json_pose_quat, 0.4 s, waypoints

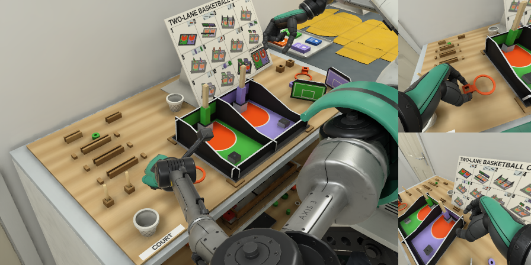R 501 -214 196, -22 60 -77, 94 34 0, 28, tips 15 17 124, 15 76 125, 6 44 74, -10 40 66, -22 40 59. L 389 299 54, 3 -42 -91, -100 -5 -1, 12, tips 15 -26 125, 15 -60 126, 6 -44 67, -10 -42 60, -21 -41 54. Base. Camera -109 700 707, 57 -54 -62, -69 -72 0
{"right": {"position": [0.501, -0.214, 0.196], "rotation": [0.278, -0.538, -0.771, -0.196], "gripper": 0.028, "thumb": [0.015, 0.017, 0.124], "index": [0.015, 0.076, 0.125], "middle": [0.006, 0.044, 0.074], "ring": [-0.010, 0.040, 0.066], "little": [-0.022, 0.040, 0.059]}, "left": {"position": [0.389, 0.299, 0.054], "rotation": [0.147, 0.708, -0.672, 0.159], "gripper": 0.012, "thumb": [0.015, -0.026, 0.125], "index": [0.015, -0.060, 0.126], "middle": [0.006, -0.044, 0.067], "ring": [-0.010, -0.042, 0.060], "little": [-0.021, -0.041, 0.054]}, "base": [0.000, 0.000, 0.000]}

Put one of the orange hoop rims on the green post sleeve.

{"right": {"position": [0.502, -0.214, 0.196], "rotation": [0.280, -0.540, -0.768, -0.198], "thumb": [0.016, 0.017, 0.124], "middle": [0.006, 0.043, 0.075], "ring": [-0.010, 0.041, 0.065], "little": [-0.021, 0.040, 0.059]}, "left": {"position": [0.404, 0.273, 0.097], "rotation": [0.172, 0.620, -0.752, 0.143], "gripper": 0.000, "thumb": [0.017, -0.033, 0.124], "index": [0.016, -0.054, 0.124]}, "base": [0.000, -0.001, 0.000]}
